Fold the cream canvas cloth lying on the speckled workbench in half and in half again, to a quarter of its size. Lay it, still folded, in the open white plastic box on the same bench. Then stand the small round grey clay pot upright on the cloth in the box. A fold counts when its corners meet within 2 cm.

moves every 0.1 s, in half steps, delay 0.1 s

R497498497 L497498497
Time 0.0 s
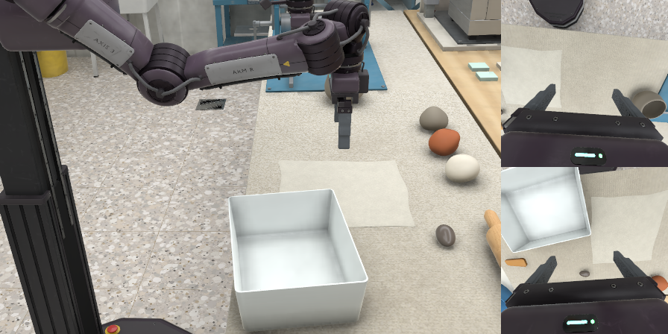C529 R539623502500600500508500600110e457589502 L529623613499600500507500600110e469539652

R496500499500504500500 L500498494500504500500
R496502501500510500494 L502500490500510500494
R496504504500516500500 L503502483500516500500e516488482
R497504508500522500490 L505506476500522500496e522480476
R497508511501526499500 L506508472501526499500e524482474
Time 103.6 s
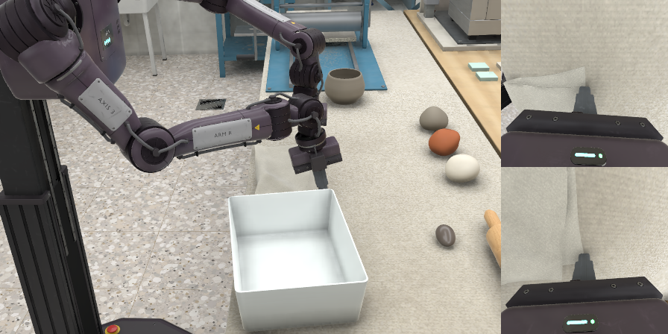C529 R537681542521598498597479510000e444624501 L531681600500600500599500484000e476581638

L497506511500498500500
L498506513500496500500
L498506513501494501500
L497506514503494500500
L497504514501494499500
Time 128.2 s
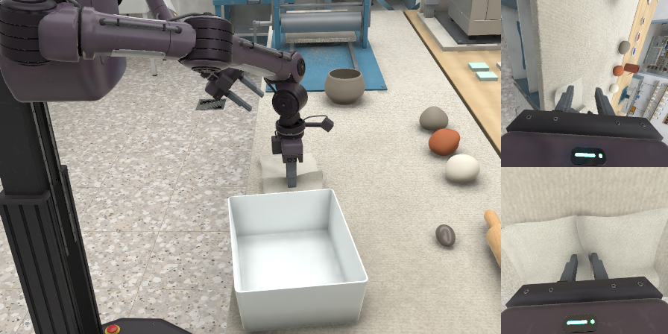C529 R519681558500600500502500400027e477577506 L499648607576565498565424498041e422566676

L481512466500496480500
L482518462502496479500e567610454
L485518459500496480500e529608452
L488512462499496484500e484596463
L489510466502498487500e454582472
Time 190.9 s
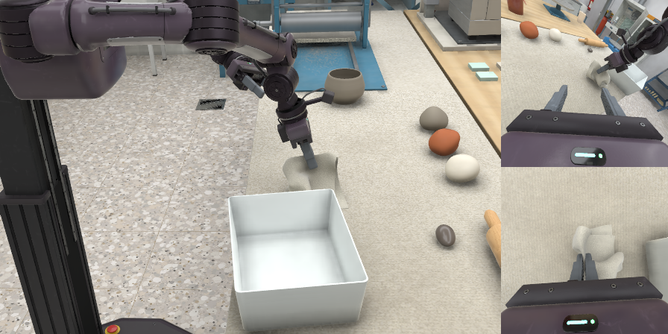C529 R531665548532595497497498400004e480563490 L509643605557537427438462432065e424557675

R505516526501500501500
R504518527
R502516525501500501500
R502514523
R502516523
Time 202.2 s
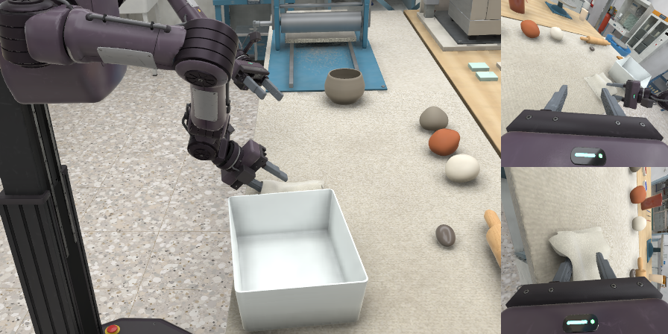C529 R510675545573565519568427490044e479572476 L510643603558541430440464429065e425556675

L526506461524486510500
L528508457525484512493
L526510458525484515500
L522510459524486516493
L522510459522486514500
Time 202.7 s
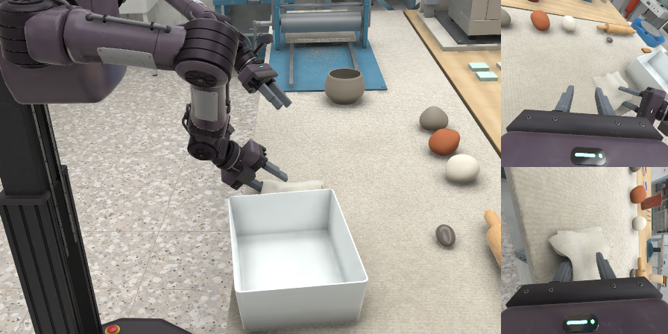C529 R510675545573565519568427490044e479572476 L518646593561561449453476415041e423575675

L522512456521486516494
L522512454520488517500
L523514452518488519494
L522518451517488517500
L519522451515488519494
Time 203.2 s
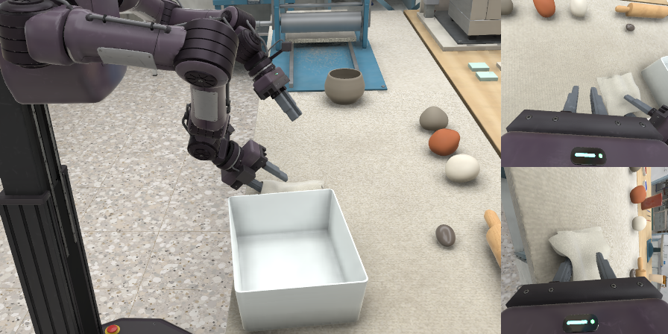C529 R510675545573565519568427490044e479572476 L525649581556577470467487406022e438603660

L516526454514488520500
L516528454514488520495
R499498499 L519532451514488520500e580500416
L521534449511488520497e582476423
L519536451510488521500e578466425
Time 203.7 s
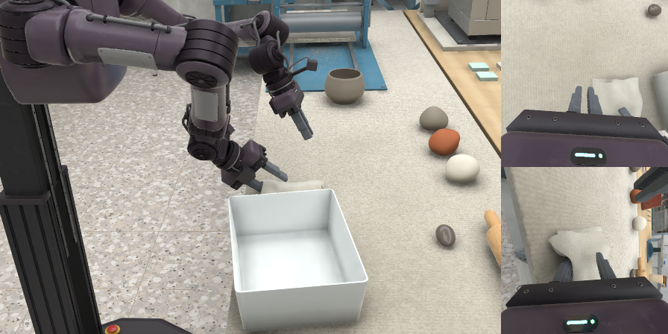C529 R510675545573565519568427490044e479572476 L531657567543589486480495402011e460611637

L516536451510488521495e570464423
L512530455507490518500e556464429
L509524463504492516500e541468438
L503518475503494511500
L500514486501496507500e517484469
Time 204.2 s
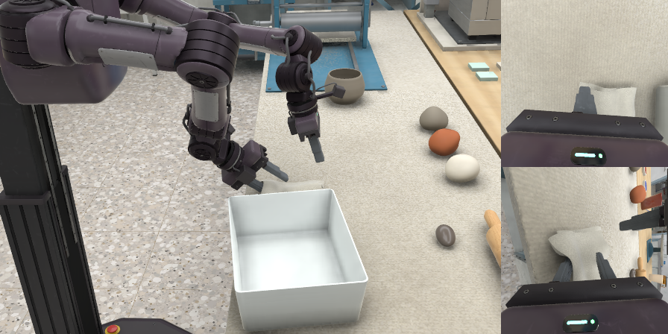C529 R510675545573565519568427490044e479572476 L536666555526596497490500400000e476602618

L497508494501498504500
hold
hold
hold
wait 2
L500498503
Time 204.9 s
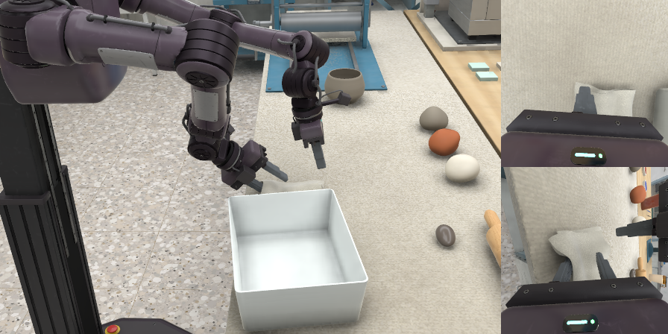C529 R510675545573565519568427490044e479572476 L536669553523597499492500400000e478600614

hold
hold
hold
L499504499
L500510494
L502516493
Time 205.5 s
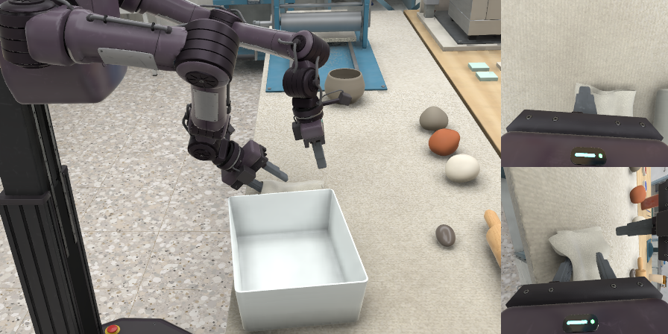C529 R510675545573565519568427490044e479572476 L537669553523597499492500400000e478600614

L502520493
L502522493
L502520493
L501518496
L500516500
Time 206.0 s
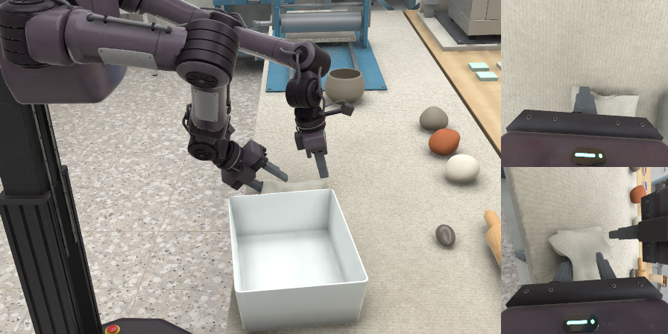C529 R510675545573565519568427490044e479572476 L538675551523597499492500400000e478601612

L499516501
L499514501
L497512500
L497508497
L496506499
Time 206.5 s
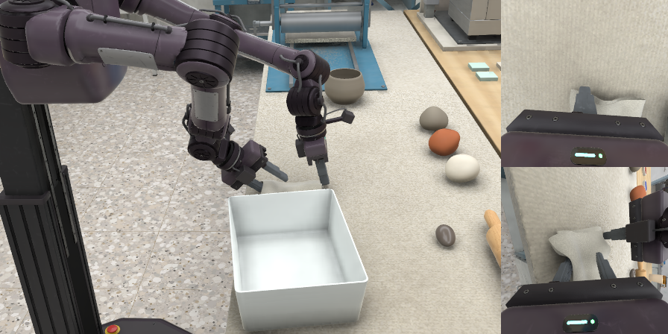C529 R510675545573565519568427490044e479572476 L538679551523597499492500400000e477602611

hold
L497500500
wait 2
L497498500
hold
L499500501
hold
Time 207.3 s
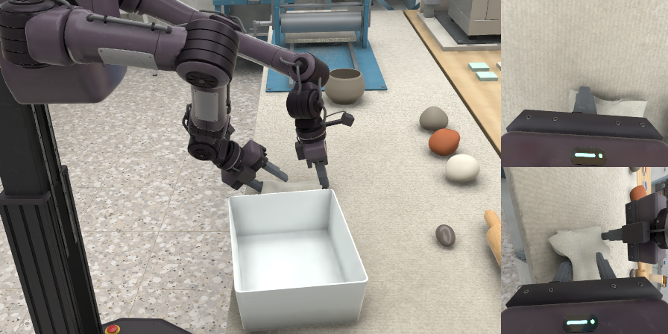C529 R510675545573565519568427490044e479572476 L538681551523597499492500400000e477602611

L497500503
L499498504
L498498507
L497500508
L496500510
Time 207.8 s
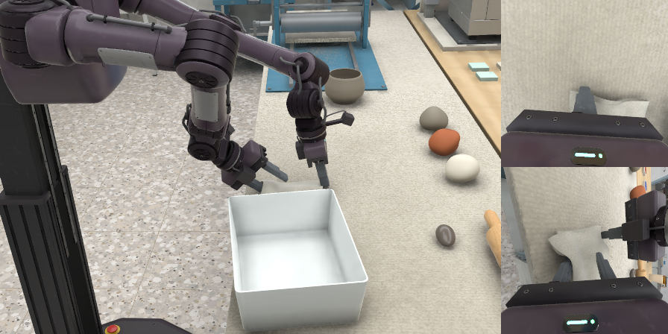C529 R510675545573565519568427490044e479572476 L539681552523597499492500400000e477602612

L497500511
L498500510
L497500508
L498500507
L501500507
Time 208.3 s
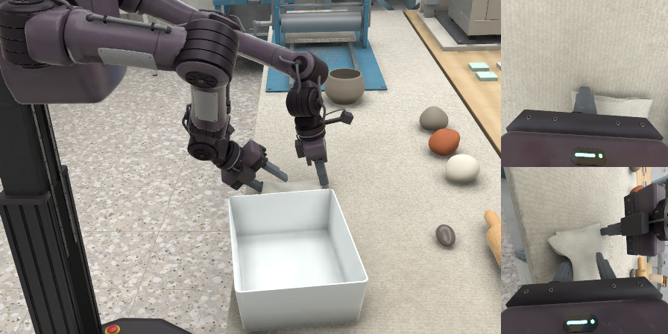C529 R510675545573565519568427490044e479572476 L538681555523597498492500400000e476603614

hold
hold
hold
L499490501
L497480500
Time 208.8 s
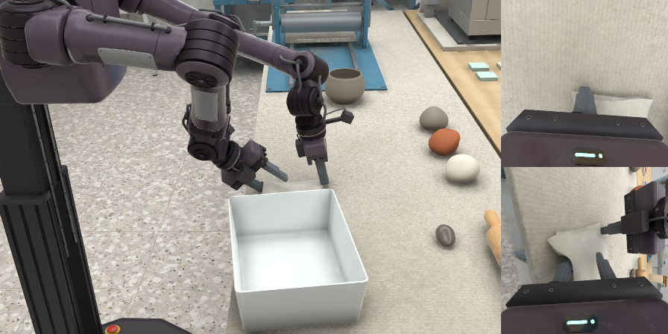C529 R510675545573565519568427490044e479572476 L539681555523597498492500400000e476602614

L500470494
L499466490
L496466484
L493468482497500500500
L493472476496500499500
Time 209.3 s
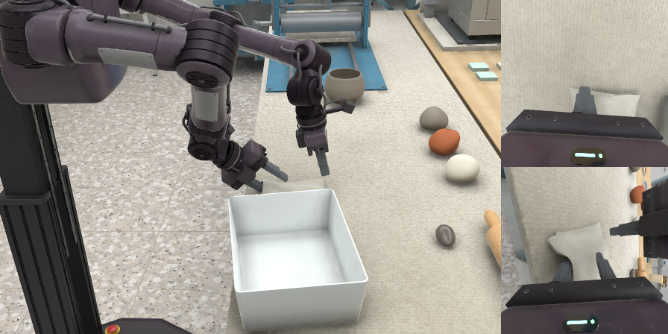C529 R510675545573565519568427490044e479572476 L539673553523597498492500400000e478600613

L493476470494500497500
L495478460492502497500
L495478457489502497500
L495484460487500496500
L493490465489500497500
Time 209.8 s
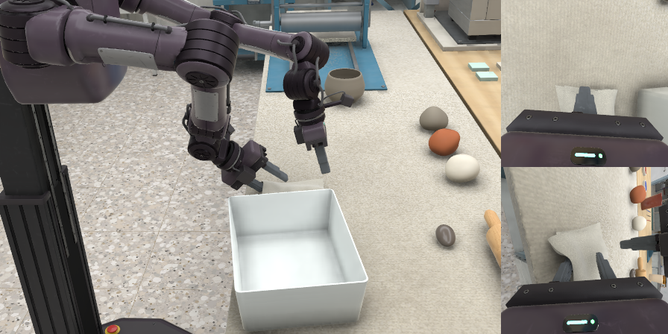C529 R510675545573565519568427490044e479572476 L538667543525596490492492401000e478600612

L495496472492502497500
L496498479494502497500
hold
L496498496
hold
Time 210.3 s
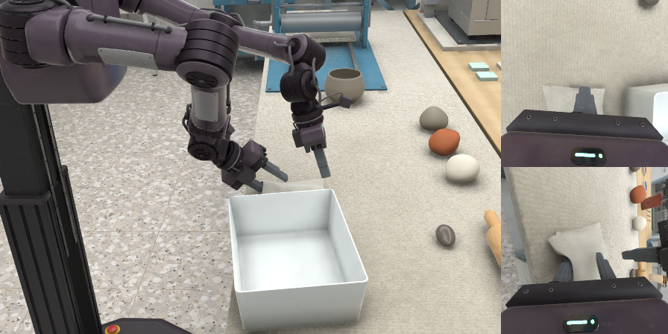C529 R510675545573565519568427490044e479572476 L537666538527595485491487401000e478601611

L497498500
L497498500499500501500
L496498493496502501500
L493500484494504503500
L488500473491506503500
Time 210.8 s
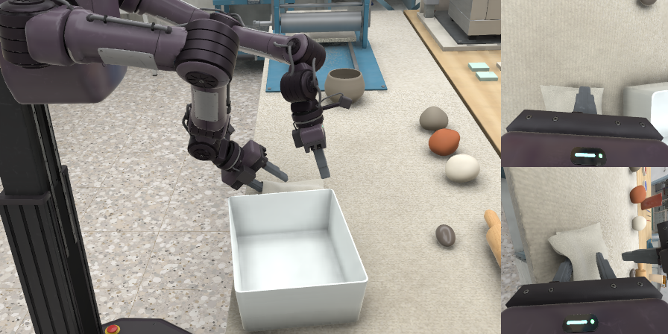C529 R510675545573565519568427490044e479572476 L537667537526595483490485402000e478601611

L485500464490508504500
L482500462489510505500
L482502462489510505500
L485504464489510505500
L486504466490508504500
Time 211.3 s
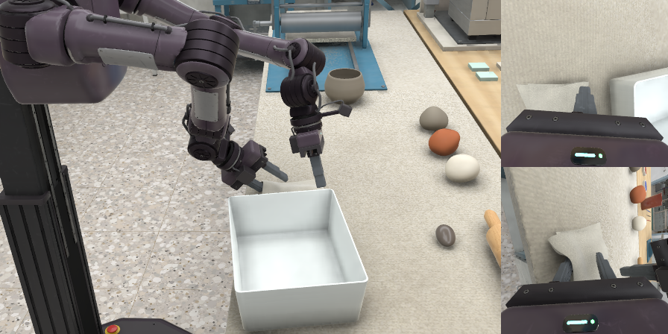C529 R510675545573565519568427490044e479572476 L533667527519594472483475405000e477602608

L486510469490508504500
L484516469491508503500
L483522474493506501500
L485528481494504503500
L489530491497504503500
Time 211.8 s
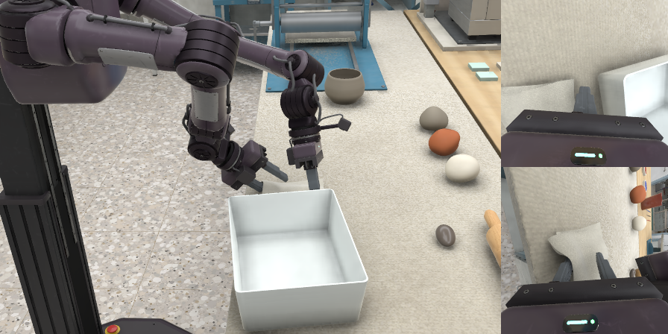C529 R510675545573565519568427490044e479572476 L529672519514592463477467409000e476605605

L493526498
L494522500
L496520501
L497512506
L498502507
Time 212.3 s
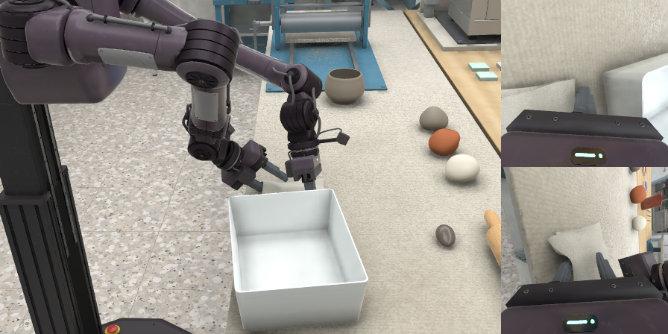C529 R510675545573565519568427490044e479572476 L528679518512592462476466409000e475607604

L498500510
L497500511
L497500511
L498498510
L500498508
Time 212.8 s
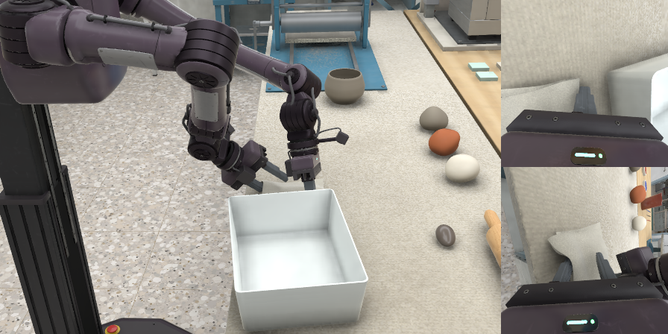C529 R510675545573565519568427490044e479572476 L528680521513592462476466409000e474607606

L500498508
L498498507
L499498504
hold
L499498501
hold
